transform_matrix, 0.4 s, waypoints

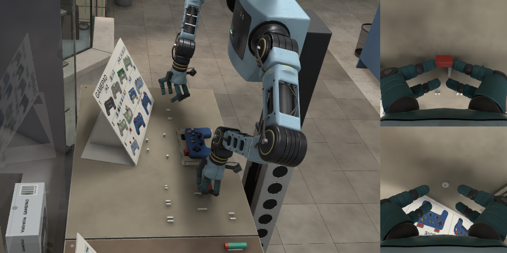R 264 -248 51, 15 9 -98, -51 86 0, 44, tips 19 -30 114, 19 30 114, -19 30 114, -19 -30 114. L 202 234 11, 21 0 -98, 0 100 0, 21, tips 19 19 109, 19 -18 109, -19 -13 106, -19 12 106. Base. Camera 520 1326 1069, -18 -79 -58, -98 13 12
right matrix: -0.847 -0.509 0.154 0.264 -0.502 0.861 0.086 -0.248 -0.176 -0.005 -0.984 0.051; gripper: 0.044; thumb: 0.019 -0.030 0.114; index: 0.019 0.030 0.114; middle: -0.019 0.030 0.114; ring: -0.019 -0.030 0.114
left matrix: -0.978 -0.004 0.209 0.202 -0.004 1.000 0.003 0.234 -0.209 0.002 -0.978 0.011; gripper: 0.021; thumb: 0.019 0.019 0.109; index: 0.019 -0.018 0.109; middle: -0.019 -0.013 0.106; ring: -0.019 0.012 0.106
base: 0.000 0.000 0.000

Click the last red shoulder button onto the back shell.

right matrix: -0.847 -0.509 0.154 0.263 -0.502 0.861 0.086 -0.248 -0.176 -0.004 -0.984 0.051; middle: -0.019 0.031 0.114
left matrix: -0.978 -0.004 0.209 0.213 -0.004 1.000 0.002 0.178 -0.209 0.002 -0.978 0.047; gripper: 0.006; thumb: 0.019 0.014 0.106; index: 0.019 -0.010 0.104
